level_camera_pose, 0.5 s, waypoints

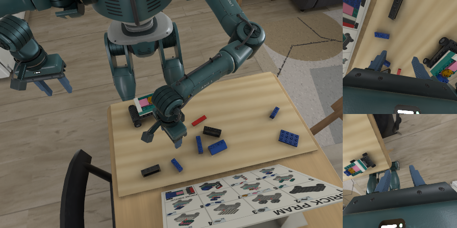R -368 511 393, 0 100 0, -99 0 -16, 50. L -30 642 292, 0 100 1, -57 -1 82, 69. Base. Camera 752, -4 86 50, 100 4 0
R408628348500600500401500484050 L492660323500600501443499582069 B500500500

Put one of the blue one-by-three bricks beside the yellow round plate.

L498673306500600500436500577069
